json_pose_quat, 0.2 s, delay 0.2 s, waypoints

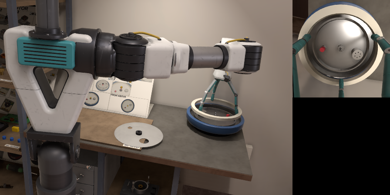R 529 -609 107, 0 0 -100, 50 86 0, 175, tips 0 -97 198, 84 48 199, -84 49 198. Base. Camera -708 -255 633, 92 -1 -38, 2 -100 8
{"arm": {"position": [0.529, -0.609, 0.107], "rotation": [0.002, -0.261, -0.965, 0.001], "gripper": 0.175, "thumb": [0.000, -0.097, 0.198], "index": [0.084, 0.048, 0.199], "middle": [-0.084, 0.049, 0.198]}, "base": [0.000, 0.000, 0.000]}

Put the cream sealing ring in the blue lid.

{"arm": {"position": [0.527, -0.610, 0.083], "thumb": [0.000, -0.121, 0.187], "index": [0.123, 0.068, 0.174], "middle": [-0.122, 0.068, 0.174]}}
